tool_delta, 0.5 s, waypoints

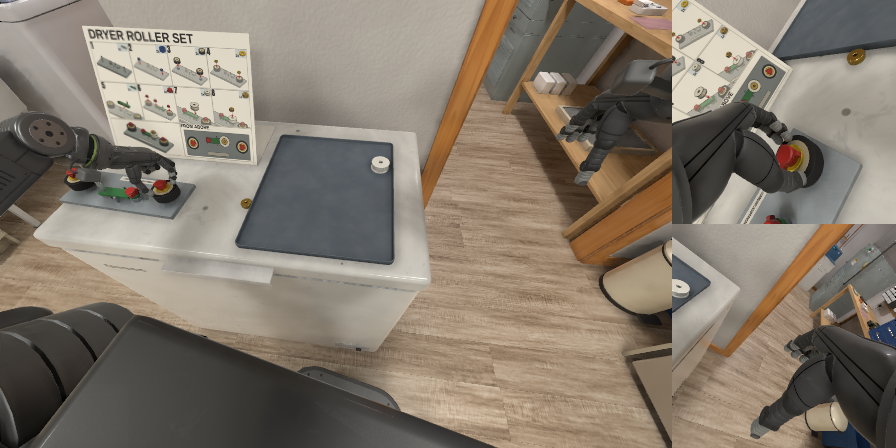R 337 226 288, 0 100 0, 30 0 95, 81, tips 13 -10 103, 18 89 104, 3 89 105, -11 90 102, -24 88 86. L -406 413 416, 0 100 0, -58 0 -81, 40, tips 12 -12 105, 20 -62 105, 6 -68 105, -8 -34 54, -18 -33 49. Base. Camera 1319, 0 81 59, 100 0 0

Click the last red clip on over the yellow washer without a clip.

R501501500500500500500 L500500485500500500495t501498500i500497500m500504500r500500500l500500499 B500500500
